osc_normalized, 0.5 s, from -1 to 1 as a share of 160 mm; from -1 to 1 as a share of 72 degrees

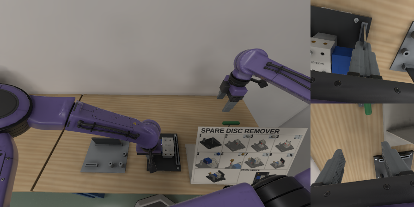R 423 -414 261, 1 1 -100, -97 25 -1, 68. L 329 -45 108, 0 0 -100, 26 97 0, 2. Base. Camera 126 -19 705, 63 -16 -76, -24 -97 0

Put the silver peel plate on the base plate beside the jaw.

[0.000, 0.000, 0.000, 0.000, 0.000, 0.000, -0.44, 0.000, 0.000, -0.026, 0.000, 0.000, 0.000, 1.00, 0.000, 0.000, 0.000]
